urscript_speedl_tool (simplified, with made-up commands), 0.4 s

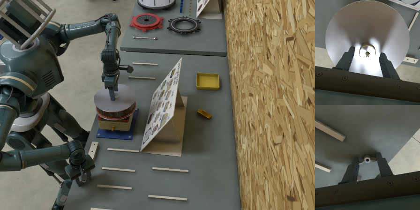R -333 1185 789, 0 100 0, -79 0 -62, 40. L -217 997 1145, 0 100 0, -10 0 -99, 58. Base. Camera 2019, -1 68 73, 100 1 0

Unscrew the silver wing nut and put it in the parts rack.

right: speedl(in_tool([0.000, 0.000, 0.002, 0.00, 0.00, 0.00]), a=5)
right: rq_move(184)
left: speedl(in_tool([0.002, -0.001, 0.022, 0.00, 0.00, 0.00]), a=5)
left: rq_move(115)
set_base([0.000, 0.000, 0.000])
